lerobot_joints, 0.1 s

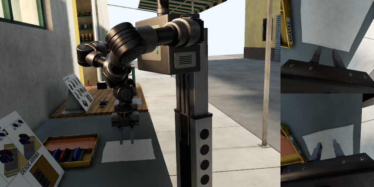R joints 80 -13 -114 109 -72 -16 144, 301 37 82, 0 0 -100, -92 39 0, 36. L joints 88 26 -126 124 -59 -21 -110, 370 203 82, 0 0 -100, -92 39 0, 36. Torso joints 851. Base. Camera 710 1138 480, -40 -90 -20, -91 42 -6
{"right_j1.pos": 80.2, "right_j2.pos": -13.3, "right_j3.pos": -114.2, "right_j4.pos": 108.5, "right_j5.pos": -72.1, "right_j6.pos": -16.1, "right_j7.pos": 144.3, "right_grip.pos": 33, "left_j1.pos": 87.9, "left_j2.pos": 25.5, "left_j3.pos": -125.9, "left_j4.pos": 123.7, "left_j5.pos": -59.0, "left_j6.pos": -21.1, "left_j7.pos": -109.8, "left_grip.pos": 32, "t1.pos": 851.1, "forward.pos": 0.0, "left.pos": 0.0, "turn_left.pos": 0.0}

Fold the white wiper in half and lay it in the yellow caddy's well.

{"right_j1.pos": 79.6, "right_j2.pos": -13.2, "right_j3.pos": -114.7, "right_j4.pos": 107.9, "right_j5.pos": -71.8, "right_j6.pos": -16.6, "right_j7.pos": 143.5, "right_grip.pos": 33, "left_j1.pos": 87.2, "left_j2.pos": 25.4, "left_j3.pos": -126.0, "left_j4.pos": 123.0, "left_j5.pos": -58.7, "left_j6.pos": -21.5, "left_j7.pos": -110.6, "left_grip.pos": 32, "t1.pos": 850.8, "forward.pos": 0.0, "left.pos": 0.0, "turn_left.pos": 0.0}
